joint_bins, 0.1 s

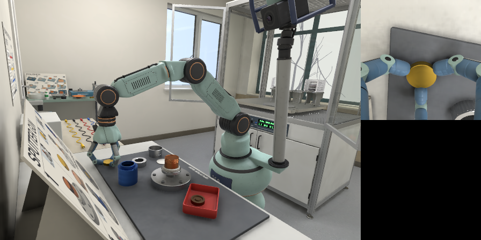R joints 6 33 68 1 68 -166, 581 -66 8, -1 0 -100, -94 35 0, 33, tips 0 -24 133, 22 13 133, -21 13 133. Torso joints 149. Base. Camera 811 653 351, -59 -77 -23, -80 60 5

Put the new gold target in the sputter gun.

128 128 128 128 128 128 32 128 128 128 128 128 128 128 128 128 128 128 128 128
